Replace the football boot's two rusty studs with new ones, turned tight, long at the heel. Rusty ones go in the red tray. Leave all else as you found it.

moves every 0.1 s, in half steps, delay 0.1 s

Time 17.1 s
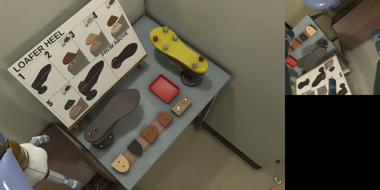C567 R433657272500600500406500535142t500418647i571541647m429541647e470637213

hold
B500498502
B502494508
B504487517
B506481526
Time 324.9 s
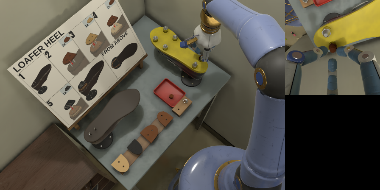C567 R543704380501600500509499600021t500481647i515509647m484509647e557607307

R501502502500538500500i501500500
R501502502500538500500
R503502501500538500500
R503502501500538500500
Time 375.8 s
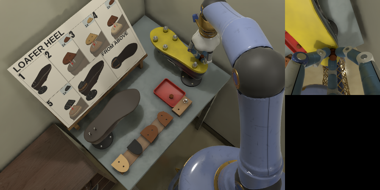C567 R543710380501600499600499502012t500487647i512508646m487507647e549610309

R503500501498386501500t500509496i490494495m513493493
R501500502498384501500
R501500502498384501500i491495495e526498505
R501500502498384501500
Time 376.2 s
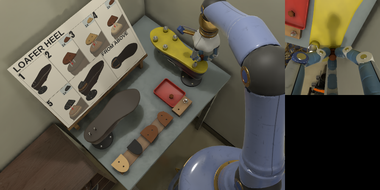C567 R544710380501600499566500575012t500487647i512507646m487507647e554609310

R501502502498384501500
R500502500498384501500
R500502500498384501500
R500502500498384501500
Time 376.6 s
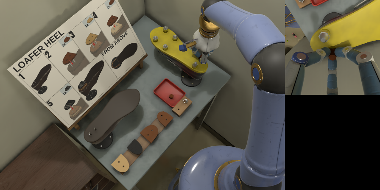C567 R544710380501600500488501599011t500487647i512507646m488507647e558609310

R501500502498388501500
R499500503498398501500
R498502501500418500500
R500502500500454500500m511493494
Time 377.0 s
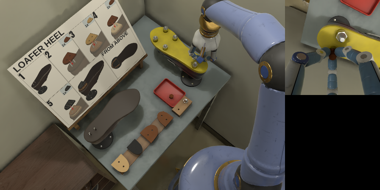C567 R544710381501600500426501567011t500487647i512507646m488507647e561609311

hold
hold
R498502501500500500500i492496496m510494494
Rt500504498i496498498m505497497
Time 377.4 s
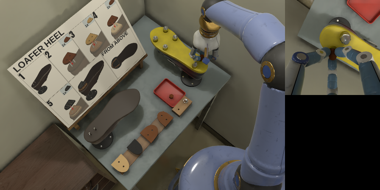C567 R544710381502600500421501561011t500487647i512507645m488507647e562609311

Rt500499500i501500500m500501500
Rm499501500
Rt500499500i501501500m499501500
Rt500498500i502501500m498501500
R500500500t500497500i503502500m497502500
Rt500496500i504502500m497502500
Ri501501500
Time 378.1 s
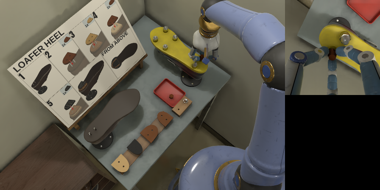C567 R543710381502600500421501561019t500483647i515508646m485508647e562609311

hold
Ri500500501
R500498500500510500500
R500496500500526500500i501501501
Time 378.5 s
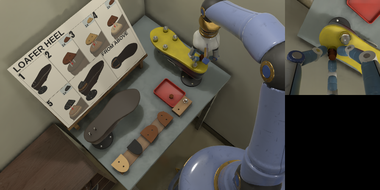C567 R544710381502600500421501562023t500480647i516509646m483510647e562609311

R500494500501556502500t500500499
R498496501501586502500
R501500502502604499500
R501502502501610497500e487502498
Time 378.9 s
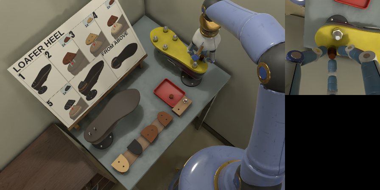C567 R544709381501600500467501594023t500480646i517510647m483510647e559609310

R500500500500610500500
R500500500500612500500
R500500500502612499500
R500500500502612499500
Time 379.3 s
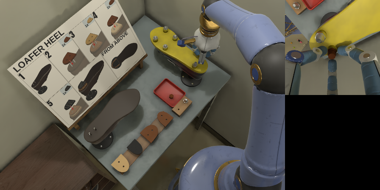C567 R544710380501600499536500593023t500480646i517510647m483510647e557609310

R500498500502610499500
R500500500502610499500
R500500500502610499500
R502500499502612499500
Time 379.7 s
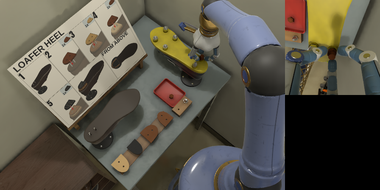C567 R543710380501600499596499530023t500480646i517510647m483510647e551610309

R502500499502610499500
R500500500502610499500
R498500501502592499500
R500502500500568500500
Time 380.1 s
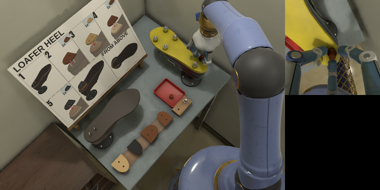C567 R543710380501600499593499462023t500480646i517510647m483510647e548610309

R500502500500538500500
hold
hold
R499500498500500500500i499500500m501500500
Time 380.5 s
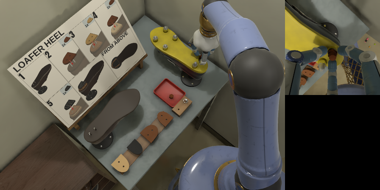C567 R543710380501600499581499442023t500480646i517510647m483510647e546610309

Rt500504500i496497500m505497500
R500500500
Rt500504501i495497500m505497500
Rt500504501i495497500m501499500
Rt500505500i499500500m501500499
